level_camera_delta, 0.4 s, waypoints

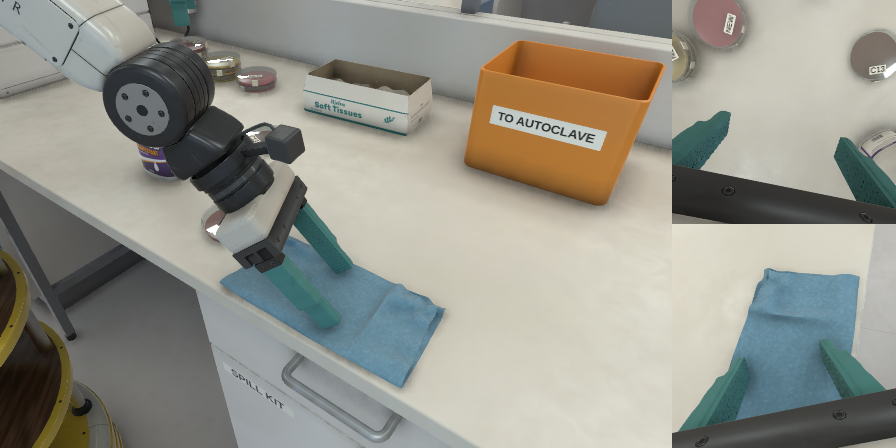R -6 368 364, 57 82 -10, -17 0 -99, 74. L -265 189 864, 0 100 0, 17 0 -99, 110. Camera 1286, 0 61 79, 100 1 0

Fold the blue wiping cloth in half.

R496475504503492498490 L500500500500500500500
